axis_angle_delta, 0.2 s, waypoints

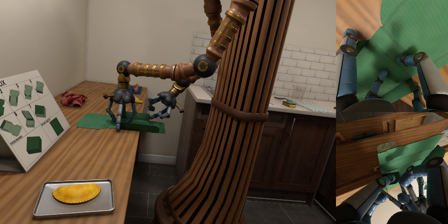R 365 -111 876, 65 16 -74, 68 32 66, 14, tips 0 0 178, 34 0 132, 0 34 132, -34 0 132. L 545 -90 859, -1 0 -100, 97 -25 -1, 47, tips 0 32 178, 126 0 173, -1 -35 178, -127 0 173. Camera 733 1163 1297, -33 -90 -28, -94 30 13

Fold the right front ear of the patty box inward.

right position: 0.6 0.0 0.0; rotation: 0.22 -0.08 -0.97 4.9; gripper: 1.5; thumb: 0.0 0.0 0.0; index: 0.0 0.0 0.0; middle: 0.0 0.0 0.0; ring: 0.0 0.0 0.0
left position: -0.2 0.1 -0.7; rotation: -0.24 -0.97 -0.02 0.4; gripper: 5.2; thumb: 0.0 0.0 0.0; index: 0.0 0.0 0.1; middle: -0.1 -0.4 0.3; ring: -0.1 0.0 -0.1
